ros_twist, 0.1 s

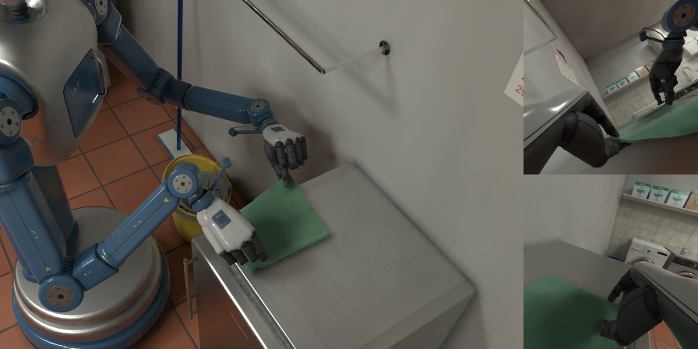R 698 -194 890, 40 14 -91, 70 -69 20, 26, tips 21 34 177, 22 99 178, 9 62 105, -14 57 94, -31 55 85. L 739 71 883, 44 -71 -55, -38 40 -83, 0, tips 21 -45 176, 25 -65 176, 9 -64 89, -14 -61 80, -32 -59 73. Camera 846 -1044 2176, -11 65 -75, 98 22 4

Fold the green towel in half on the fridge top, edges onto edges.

right_twist: {linear: {x: 0.000, y: 0.000, z: 0.000}, angular: {x: 0.00, y: 0.00, z: 0.00}}
right_gripper: {position: 0.025}
right_thumb: {thumb_x: 0.000, thumb_y: 0.000, thumb_z: 0.000}
right_index: {index_x: 0.000, index_y: 0.000, index_z: 0.000}
right_middle: {middle_x: 0.000, middle_y: 0.000, middle_z: 0.000}
right_ring: {ring_x: 0.000, ring_y: 0.000, ring_z: 0.000}
right_little: {little_x: 0.000, little_y: 0.000, little_z: 0.000}
left_twist: {linear: {x: 0.000, y: 0.000, z: 0.000}, angular: {x: 0.00, y: 0.00, z: 0.00}}
left_gripper: {position: 0.000}
left_thumb: {thumb_x: 0.000, thumb_y: 0.000, thumb_z: 0.000}
left_index: {index_x: 0.000, index_y: 0.000, index_z: 0.000}
left_middle: {middle_x: 0.000, middle_y: 0.000, middle_z: 0.000}
left_ring: {ring_x: 0.000, ring_y: 0.000, ring_z: 0.000}
left_little: {little_x: 0.000, little_y: 0.000, little_z: 0.000}
